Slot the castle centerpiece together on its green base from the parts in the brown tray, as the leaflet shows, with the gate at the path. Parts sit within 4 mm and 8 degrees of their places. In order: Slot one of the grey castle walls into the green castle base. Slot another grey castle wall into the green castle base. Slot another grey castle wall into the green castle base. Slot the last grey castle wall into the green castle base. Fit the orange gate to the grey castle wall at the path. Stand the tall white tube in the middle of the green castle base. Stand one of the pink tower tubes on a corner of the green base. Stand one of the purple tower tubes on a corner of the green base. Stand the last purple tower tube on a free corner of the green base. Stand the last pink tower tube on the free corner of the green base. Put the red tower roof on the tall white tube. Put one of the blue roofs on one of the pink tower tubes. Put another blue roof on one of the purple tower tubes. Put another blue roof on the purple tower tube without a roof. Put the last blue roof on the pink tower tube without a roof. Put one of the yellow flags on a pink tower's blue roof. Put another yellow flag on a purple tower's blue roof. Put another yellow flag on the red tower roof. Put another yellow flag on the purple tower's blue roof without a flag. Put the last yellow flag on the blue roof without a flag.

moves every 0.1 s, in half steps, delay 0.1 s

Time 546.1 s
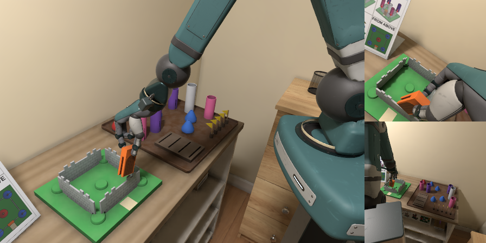C530 R477597376503596474415517549006t515531624i515561625m507544568e548468371

hold
hold
hold
R501508498501500507500
R501514498501500512500
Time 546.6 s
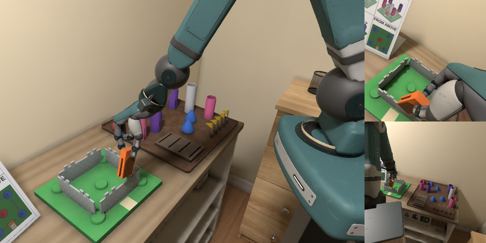C530 R477597376503596473415516549006t515531624i515561625m507544568e547468371

R501518498
R500518500
R500522500499500502500
R500526500
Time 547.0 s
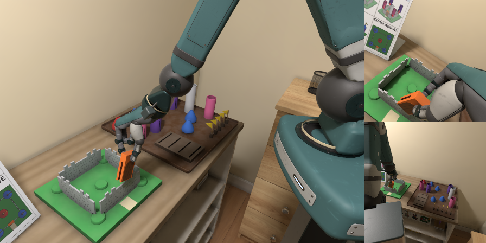C530 R477601375499596474414512550006t515531624i515561625m507544568e544470371

R500532500
R500534500500500500500
R500538500
R500536500
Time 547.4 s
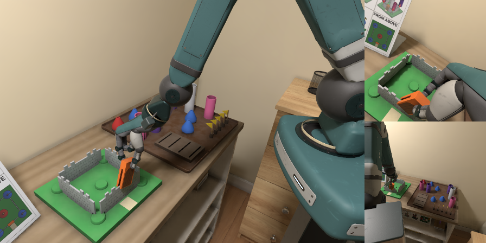C530 R477608375498596474414512550006t515531624i515561625m507544568e538474372

R500528500
R502518501
R502514501
R500512500
